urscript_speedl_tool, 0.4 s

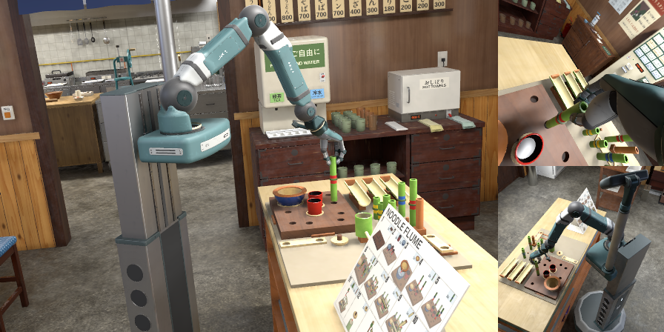R 262 532 1878, 0 100 0, 89 0 45, 16, tips 15 32 124, 23 63 125, 6 63 124. Base. Camera 736, -2 27 96, 100 8 0

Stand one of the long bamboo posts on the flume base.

speedl(in_tool([0.002, -0.001, 0.033, 0.00, 0.00, 0.00]), a=5)
rq_move(251)
set_thumb([0.000, 0.000, 0.000])
set_index([0.000, 0.000, 0.000])
set_middle([0.000, 0.000, 0.000])
set_base([0.000, 0.000, 0.000])
